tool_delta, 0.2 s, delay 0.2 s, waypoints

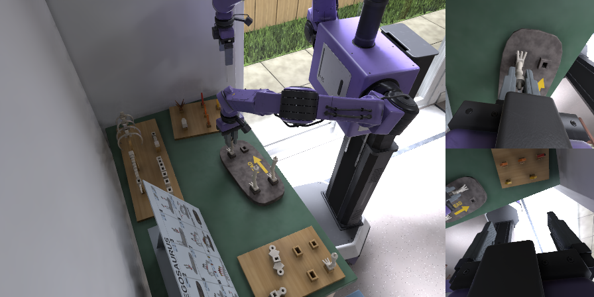R -18 708 1144, 0 100 0, -22 0 98, 94. L -7 935 892, 0 100 0, 88 0 48, 17. Base. Camera 1822, -3 74 68, 100 4 0

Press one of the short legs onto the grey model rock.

R500500500 L500500508500500502483
